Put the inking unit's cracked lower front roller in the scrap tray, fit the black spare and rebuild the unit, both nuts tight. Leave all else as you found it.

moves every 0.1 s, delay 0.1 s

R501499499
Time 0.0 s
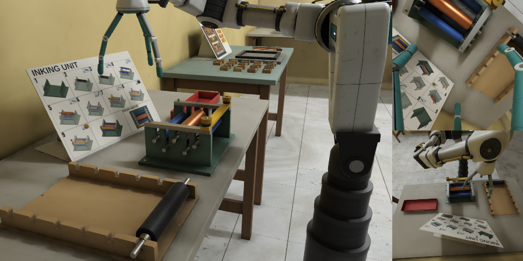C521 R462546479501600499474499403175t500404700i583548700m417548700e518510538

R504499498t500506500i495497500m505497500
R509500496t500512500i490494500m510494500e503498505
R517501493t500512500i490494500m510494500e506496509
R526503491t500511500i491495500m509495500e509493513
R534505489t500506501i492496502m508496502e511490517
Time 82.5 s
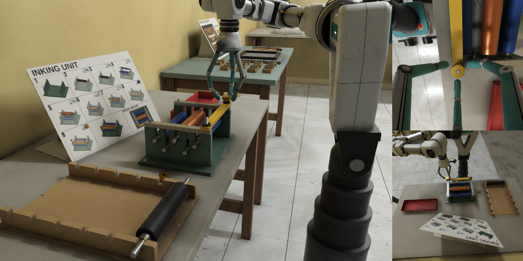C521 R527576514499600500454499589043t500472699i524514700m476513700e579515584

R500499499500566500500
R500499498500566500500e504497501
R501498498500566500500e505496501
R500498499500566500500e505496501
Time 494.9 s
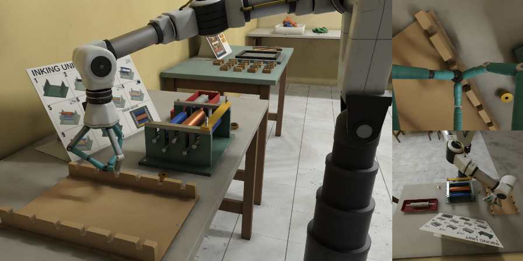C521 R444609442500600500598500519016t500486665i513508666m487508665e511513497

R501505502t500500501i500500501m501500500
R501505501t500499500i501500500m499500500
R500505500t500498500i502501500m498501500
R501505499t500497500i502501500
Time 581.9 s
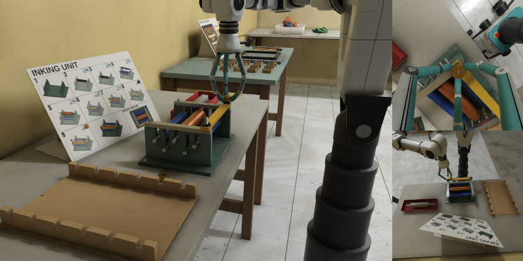C521 R527577514501600499481499402023t500483699i516510699m485509699e583501583

R500498498500531500500t500518494i476488490m525483488
hold
R500498498500503500500
hold
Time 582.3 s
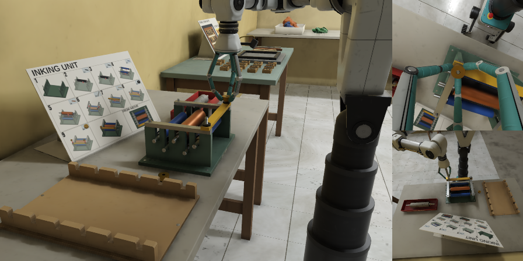C521 R527577514501600499455499411023t500483699i517510699m486509699e583501582

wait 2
Rt500510497i487494496m513491495
Rt500501500i500500501m500500501
Rt500499500i501500500m499500500
Rt500499500i501501500m499501500
Rt500499499i501501499m498501499
R501499499t500498499i502501499
Rt500492500i506504500m493504500
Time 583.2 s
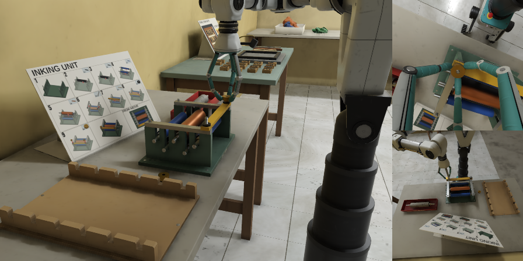C521 R526577514501600499455499411029t500480699i519511699m483510699e583501582

Rm493503500
Ri503502500
hold
R501499499501488500500
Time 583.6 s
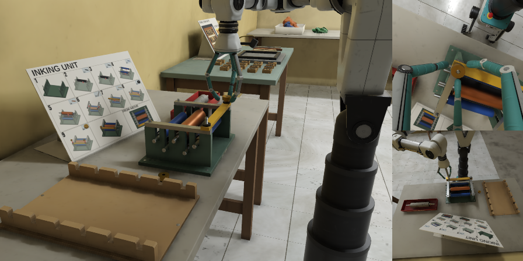C521 R527577514501600499455499411043t500472699i524514699m476514699e583501582

R500499499501466500500
R500499498500447500500
R500499498500438500500e505497502
R501499499500435500500
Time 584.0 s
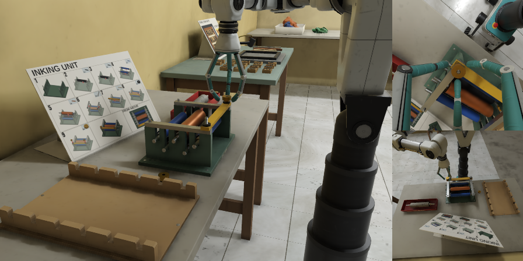C521 R526577514501600500498500400043t500472699i524514699m476514699e582501582

R501498499500435500500
R501499498500435500500
R501499498500435500500
R500499499500434500500e504497501
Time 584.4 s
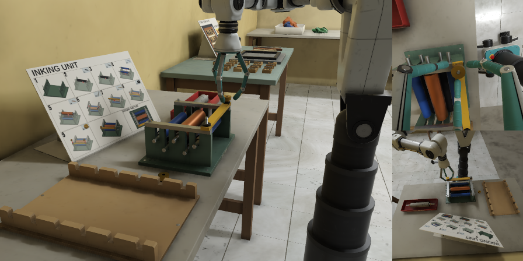C521 R527577514501600500571499429043t500472699i524514699m476514699e582501582

R500498499500434500500e504496501
R500498499500435501500e505496501
R501498498500435501500e506498502
R501498499500435500500e505499502
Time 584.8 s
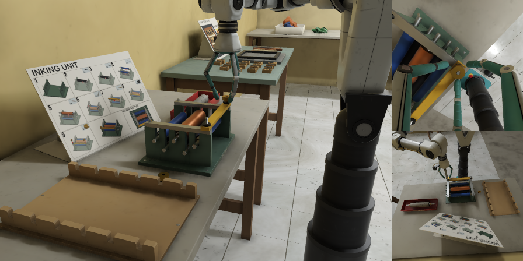C521 R526577514500600501600500504043t500472699i524514699m476514699e583500582

R502498499500435500500e505499501
R501499499500435500500e505499501
R501499499500434500500e505499501
R501499499500434500500e504499501
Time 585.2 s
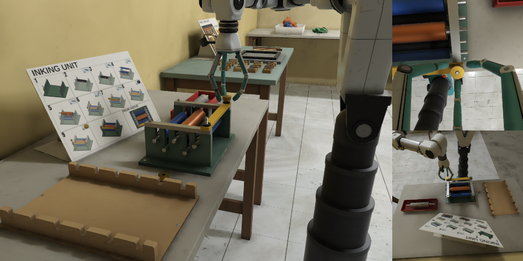C521 R527577515500600501566500575043t500472699i524514699m476514699e583499582

R501499499500435500500e504499501
R501499499500435500500e504499501
R501499499500435500500
R501499498500434500500
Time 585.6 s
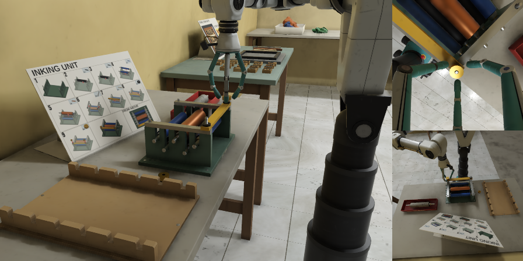C521 R527577515499600500480500598043t500472699i524514699m476514699e583499583

R501499499500435500500
R501499499500435500500
R501499499500435500500e504497501
R500498498500434500500
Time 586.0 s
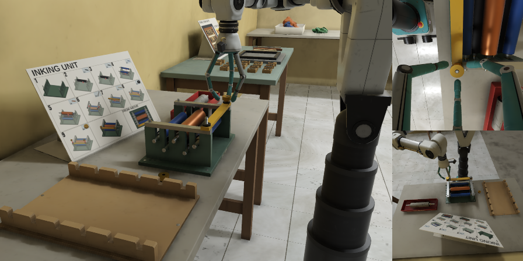C521 R527577515499600500421500561043t500472699i524514699m476514699e583499583

R500498498500434500500
R500498498500435500500
R500499498500435500500
R500499499500447500500e504498501
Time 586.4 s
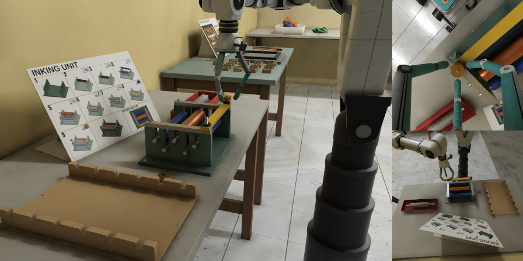C521 R526576515500600499401500483043t500472699i524514699m476514699e583499583

R500499499500468500500
hold
R501499498
hold
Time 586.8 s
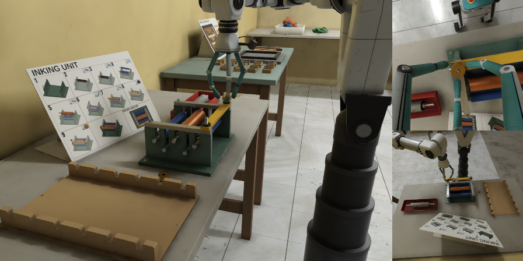C521 R526577515500600499415500448043t500472699i524514699m476514699e583498582

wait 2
Rt500503500i499499500m502499500
Rt500505500i497498500m504498500
hold
Rt500505500i497498500m504498500
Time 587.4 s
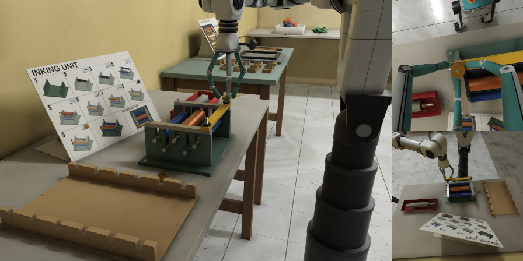C521 R526577515500600499415500448037t500476699i522513699m479512699e582498582

Rt500505500i497498500m504498500
Rt500505500i497498500
Rt500500501i497499500m503498500
Rt500499500i497499501m503498501
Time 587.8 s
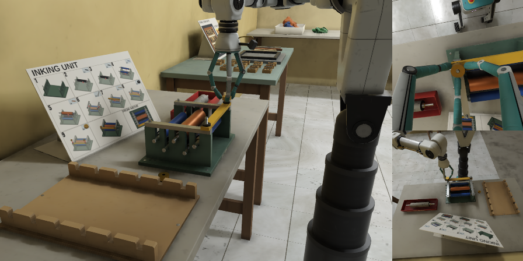C521 R526577515500600499415500448028t500480700i519510699m483510699e582498582

R500499499500504500500i497498501m503498501
R500499499500523500500i501500500m504498500
R501500499500544500500t500506499i495498498m505497498
R501500499501559500500t500513496i485493494m513492494
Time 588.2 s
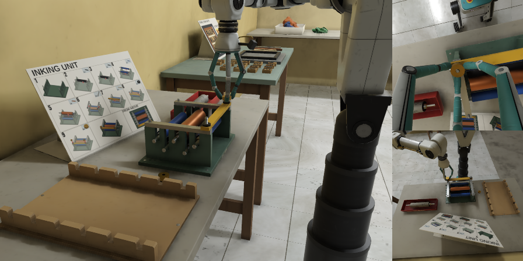C521 R526577515500600499404500470027t500479700i519510700m486509700e583498583

R501500498501564500500t500516495i480490493m515489493e504500502
R501499498500565500500e504499501
R500499499500565501500m515488493e505499501
R500499498500566501500t500515495m516488493e505501501
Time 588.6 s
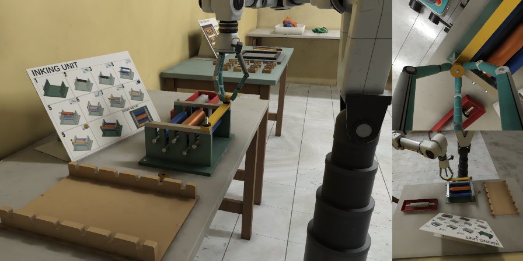C521 R527577515500600500408500539023t500481699i517509699m487509699e582499582

R500499498500566500500t500516495i480490493m518487492e504501501
R500499498500566500500t500519494i478489492m520486491
R500499498500565500500t500520493i476488491m523485490
R499499498500565500500
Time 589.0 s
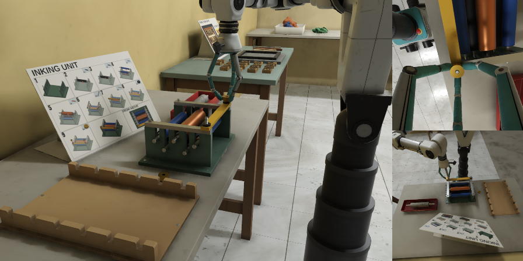C521 R527577515500600500466500594023t500481699i516509699m486508699e582499582

R499499498500565501500i477488491
R499499498501566501500e503500501
R499499499501566500500e503499501
R499499499500566500500e504499501
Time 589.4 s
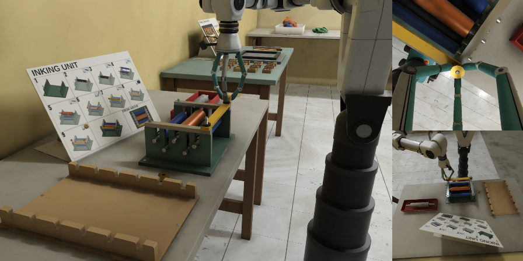C521 R527577514500600501545499589023t500482699i516509699m485509699e582500582

R499499500500565501500e506501501
R500499500500565501500e506501501
R500499500500565501500e506501501
R499499499500566500500e505502501
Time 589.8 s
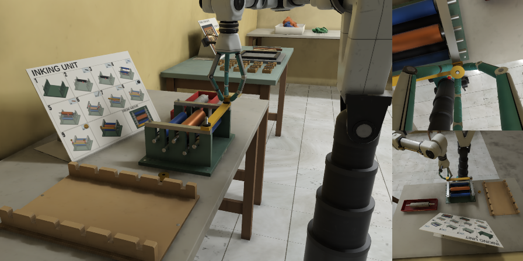C521 R527577514500600501596500529023t500482698i516509699m485509699e583500583

R499499499500566500500e504502501
R499499499501566500500e503501501
R499499500501565500500e503501501
R500499500501565500500
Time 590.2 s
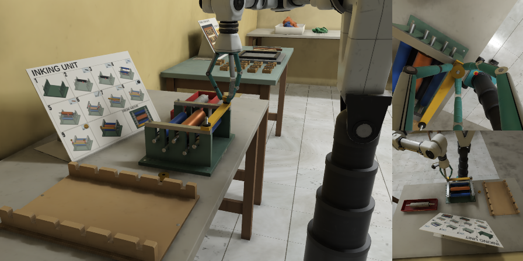C521 R527577514501600500586499449023t500482698i516509699m486510699e582500582

R500499500500566501500
R500499499500566501500t500517494i476488490m523483489
R500498499500566500500
R501498499500565500500m524483488e504499501
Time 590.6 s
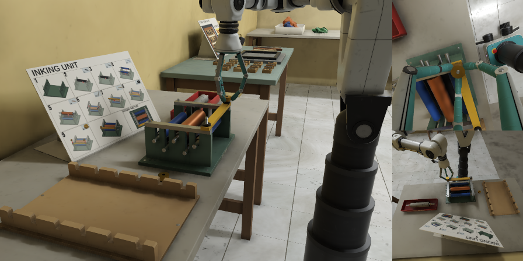C521 R527577514500600499522499402023t500482698i516509699m486510699e583502582

R501498499501562500500e503498501
R501498499501543500500i475489490m523484489
hold
R501498499500506500500
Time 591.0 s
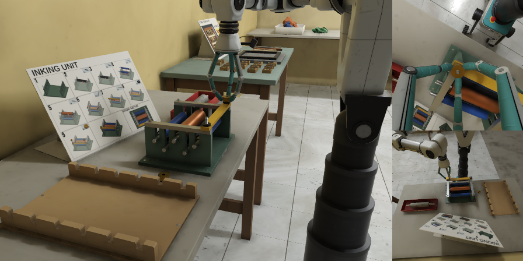C521 R527577514500600500457500410023t500482698i516509699m486509699e583501582

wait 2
Rt500513496i481492493m518487492
Rt500504499i494497498m506496498
Rt500499500i501500500m499500500
Rt500499500i501500500m499501500
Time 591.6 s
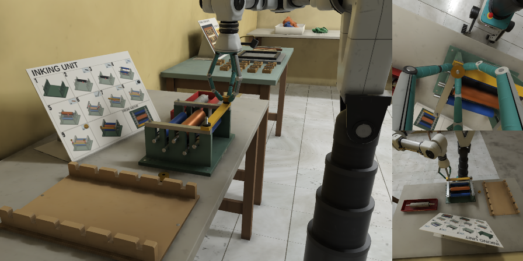C521 R527577514500600499455500411027t500480699i518511699m484511700e583501582

Rt500498500i501500500m499501500
R500499499t500498500i501501500m499501500
Rt500494500i505503500m494503500
Rt500494500i506503500m493503500
Rm494502500
Rt500498501i502501500
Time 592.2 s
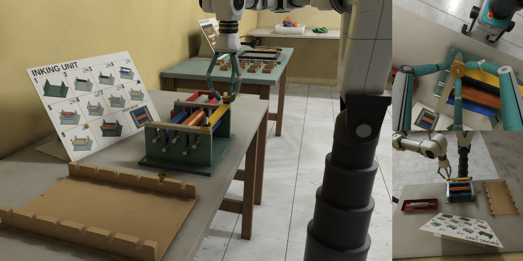C521 R527577514500600499455500411040t500474699i523513699m478514700e583501582

R501499498500496500500t500499501
R501499498500477500500m499500500
R501499499500456500500t500499500
R501499499500441500500
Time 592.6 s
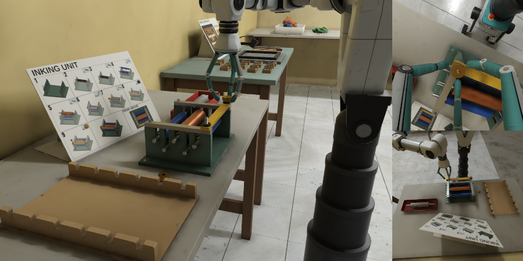C521 R527577514501600499478500402043t500473700i524514699m476514700e583501582

R500499499500436500500e504497501
R500499499500435500500e504496501
R500499499500435500500e503497501
R500499499500435500500e503499501
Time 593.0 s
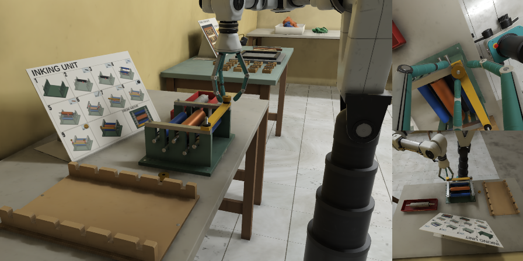C521 R527577514501600500555499417043t500472700i524514699m476514700e583500582

R501499499500435501500e504499500
R501498499500435501500e506498501
R502499498500434501500e505499501
R501499498501434500500e504499502
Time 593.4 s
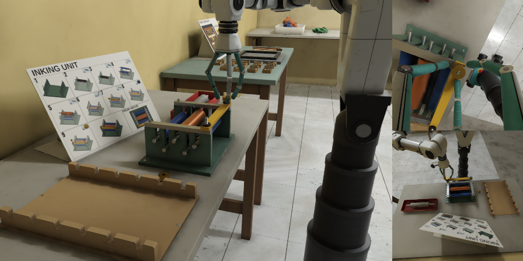C521 R527577515500600500596500473043t500472700i524514699m476514700e583500583

R500499499501435500500e503499501
R500498499500435500500e504498501
R501499498500435500500
R501498498500435500500
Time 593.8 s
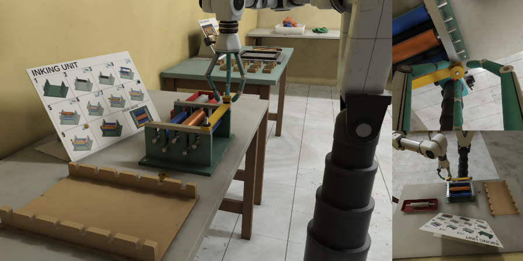C521 R527577515500600501585500552043t500472700i524514699m476514700e583500582

R501498498500435500500
R501498499500434500500
R501499499500434500500e505497501
R501499499500435500500
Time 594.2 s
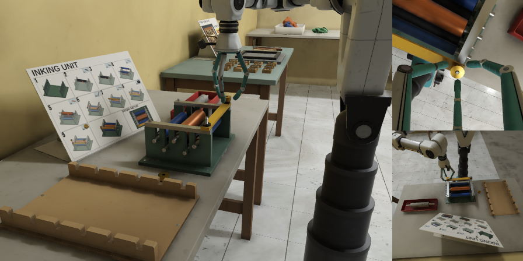C521 R527577515499600501520500598043t500472700i524514699m476514700e583500582

R501499498500435500500
R501499498500435500500
R500499499500434500500
R500499499500434500500e503497501
